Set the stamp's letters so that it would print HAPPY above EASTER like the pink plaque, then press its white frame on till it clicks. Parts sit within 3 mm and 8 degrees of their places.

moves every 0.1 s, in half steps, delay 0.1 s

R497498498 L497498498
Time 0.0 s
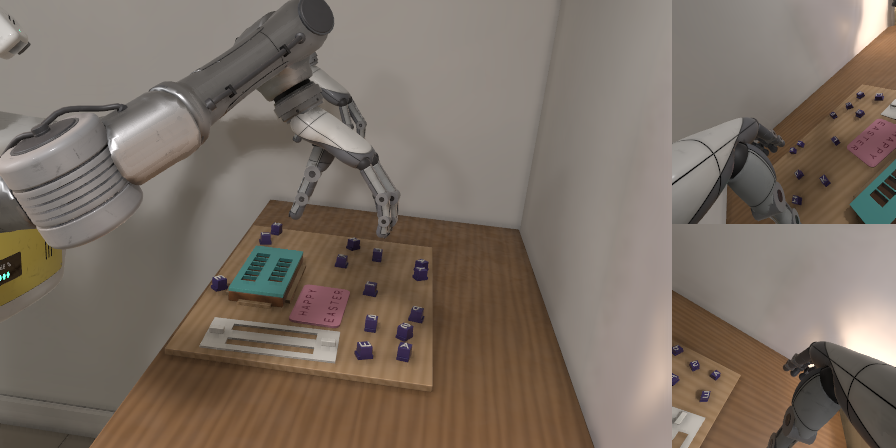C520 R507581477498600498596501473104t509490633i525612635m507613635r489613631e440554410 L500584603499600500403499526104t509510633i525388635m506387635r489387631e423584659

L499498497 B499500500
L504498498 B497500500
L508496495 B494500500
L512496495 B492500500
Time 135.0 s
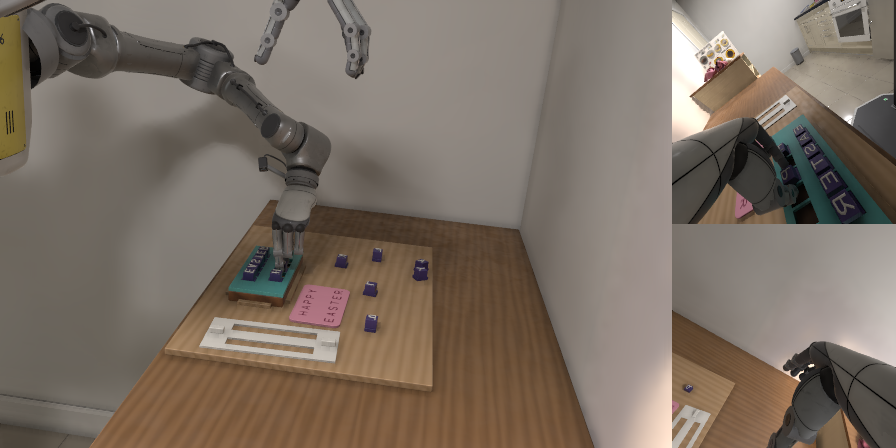C520 R493531481498600498596501473104t509490633i525612635m507613635r489613631e426504414 L485637569500600501510499600015t515471634i516428635m507452570r489454562e431558650

Lr500501505
Li500501500m499500505r500502505
hold
Lm500500502
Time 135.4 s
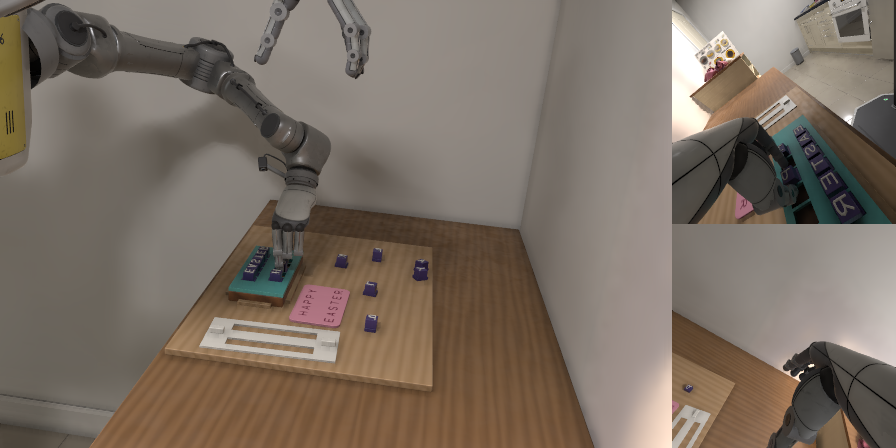C520 R493531481498600498596501473104t509490633i525612635m507613635r489613631e426504414 L485637569500600501510499600014t515471634i516427636m507453577r489456569e431558650

Lm500500502
L497492501
L497480501
L502466501e504480500
L511454502500498500500
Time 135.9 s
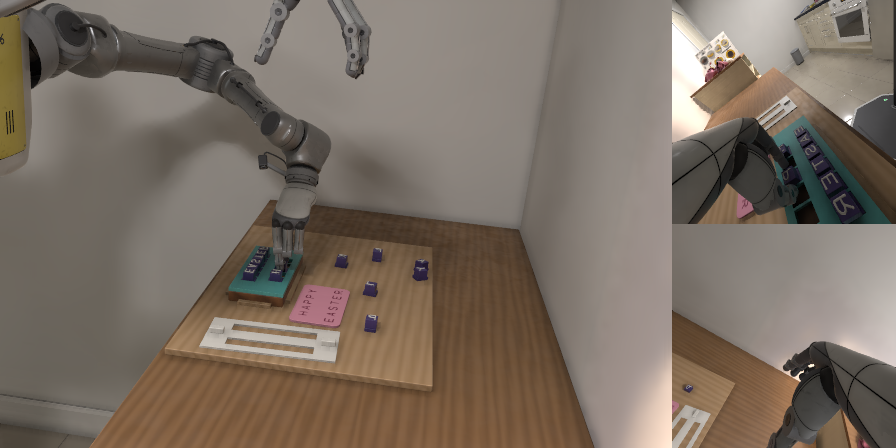C520 R493531481498600498596501473104t509490633i525612635m507613635r489613631e426504414 L485635569500600501510499600014t515471634i516428636m507454579r489457571e430557651

L529454506500492500500
L549460511500484500500
L564472514500480500500
L570484516500482500500
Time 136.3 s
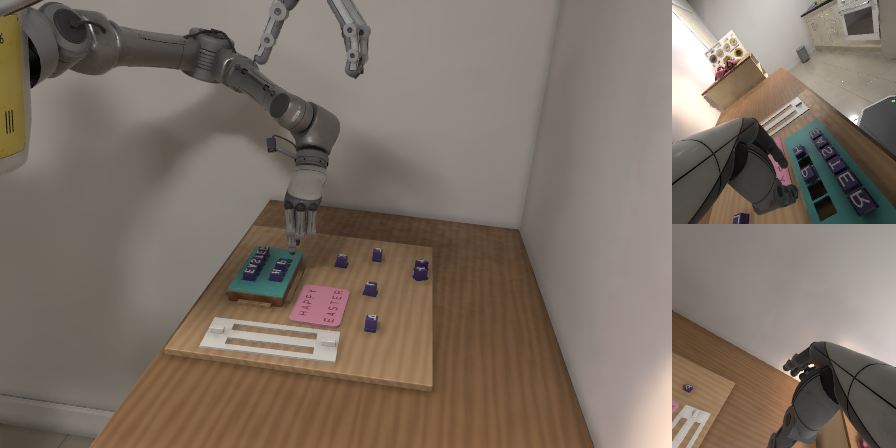C520 R492531481498600498596501473104t509490633i525612635m507613635r489613631e426504414 L491626571500600501504499600014t515471634i516428636m507454580r489457571e432552650

L571490517500486500500
L572492515501486498500
L571494517503486499500
L570496516501488498500
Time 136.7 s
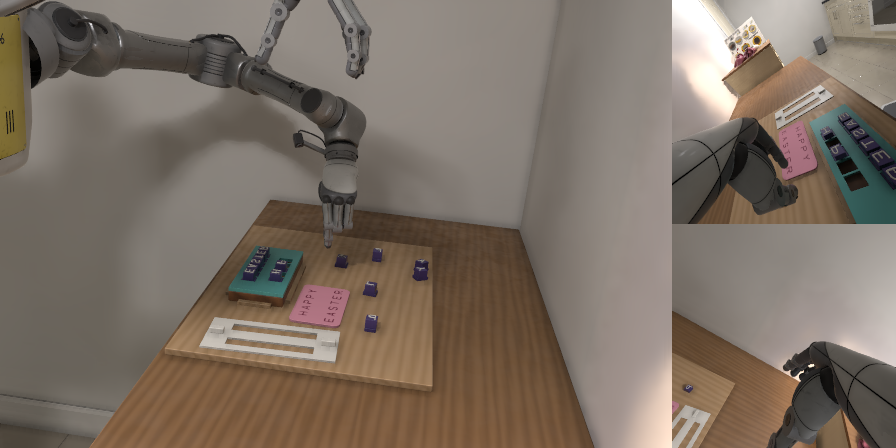C520 R493531481498600498596501473104t509490633i525612635m507613635r489613631e426504414 L508624575499600500491500600014t515471634i516428636m507453580r489457571e437555646

L570498516501488498500e536512463
L571498517501488498500
L574498516502488497500
L575502519502488497500
